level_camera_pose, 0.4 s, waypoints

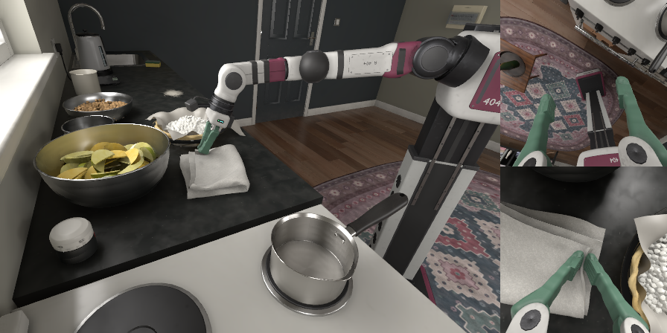R -115 356 673, -37 92 -12, -29 1 96, 3. L 515 92 237, 0 100 0, -96 0 30, 100. Camera 398, 3 52 85, 100 -5 0
R471589418463592488471501596003 L629523309500600500404500530100

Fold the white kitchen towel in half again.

R467588419455588486471500596006
